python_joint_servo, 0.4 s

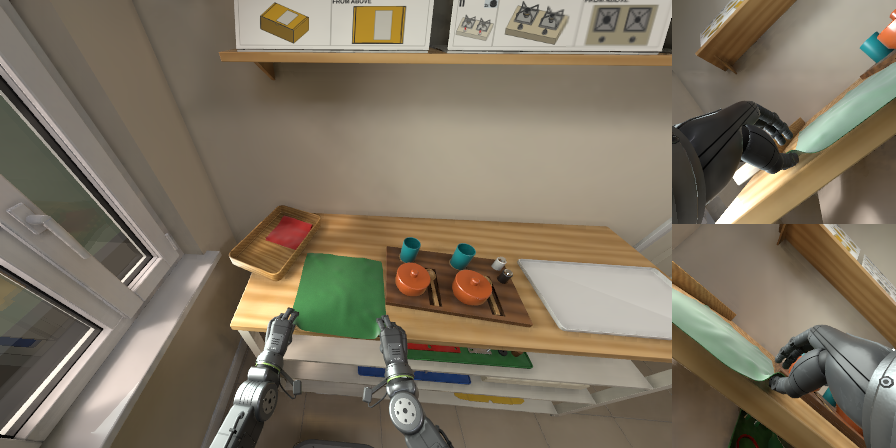R joints -22 14 -27 104 75 25 -69, 418 -103 889, 75 8 -66, 65 7 75, 19, tips 12 23 104, 20 55 106, 5 55 105, -8 34 55, -18 33 50. L joints -27 5 -9 104 22 11 -21, 421 149 887, 75 -9 -65, -65 7 -76, 19, tips 12 -24 105, 20 -55 105, 5 -56 105, -9 -34 55, -18 -33 50. Torso joints 851. Base. Head 4 42. Camera 134 6 1529, 74 5 -67, 7 -100 0
right.servo_j([-0.381, 0.253, -0.473, 1.807, 1.301, 0.435, -1.200])
right.gripper.move(0.019)
right.move_thumb(0.012, 0.023, 0.104)
right.move_index(0.020, 0.055, 0.106)
right.move_middle(0.005, 0.055, 0.105)
right.move_ring(-0.008, 0.034, 0.055)
right.move_little(-0.018, 0.033, 0.050)
left.servo_j([-0.475, 0.086, -0.158, 1.816, 0.381, 0.185, -0.364])
left.gripper.move(0.019)
left.move_thumb(0.012, -0.024, 0.105)
left.move_index(0.020, -0.055, 0.105)
left.move_middle(0.005, -0.056, 0.105)
left.move_ring(-0.009, -0.034, 0.055)
left.move_little(-0.018, -0.033, 0.050)
torso.move(0.851)
base.move(0.000, 0.000, 0.000)
head.move(0.070, 0.732)

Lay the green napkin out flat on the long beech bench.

right.servo_j([-0.386, 0.281, -0.504, 1.809, 1.254, 0.484, -1.145])
right.gripper.move(0.028)
right.move_thumb(0.012, 0.019, 0.104)
right.move_index(0.020, 0.059, 0.106)
right.move_middle(0.005, 0.059, 0.105)
right.move_ring(-0.008, 0.034, 0.054)
left.servo_j([-0.471, 0.210, -0.270, 1.822, 0.862, 0.299, -0.765])
left.gripper.move(0.029)
left.move_thumb(0.012, -0.019, 0.105)
left.move_index(0.020, -0.059, 0.105)
left.move_middle(0.005, -0.060, 0.105)
left.move_ring(-0.009, -0.033, 0.055)
